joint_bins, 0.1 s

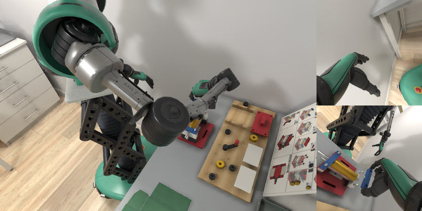R joints 50 49 -70 89 105 -72 -111, 403 -150 932, 20 18 -96, -68 73 -1, 43, tips 15 7 125, 15 87 125, 6 45 63, -10 42 56, -22 42 51. L joints -50 11 0 110 1 -23 10, 185 247 744, 0 0 -100, -100 0 0, 96, tips 15 12 123, 21 -106 124, 4 -106 125, -13 -107 122, -28 -104 102. Torso joints 411. Base. Camera 126 -722 1579, 10 69 -72, 97 -24 -9

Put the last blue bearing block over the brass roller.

127 126 128 125 127 129 126 75 128 128 128 128 128 128 128 128 128 128 128 128 128 128 128 128 128 128 128 128 128 128 255 128 128 128 128 128 128 128 128 128 128 128 128 128 128 128 128 128 128 128
